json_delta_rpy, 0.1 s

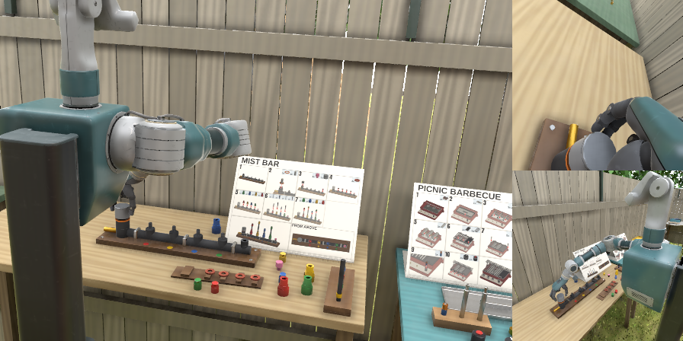R 524 159 112, 0 -1 -100, 30 95 -1, 57, tips 15 11 124, 23 83 125, 6 83 125, -10 40 66, -21 39 59. Base. Camera -869 -568 745, 93 20 -30, 22 -97 5

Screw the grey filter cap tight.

{"arm": {"position": {"x": 0.1, "y": -0.1, "z": 0.4}, "rotation": {"roll": -0.1, "pitch": 0.0, "yaw": 7.3}}}
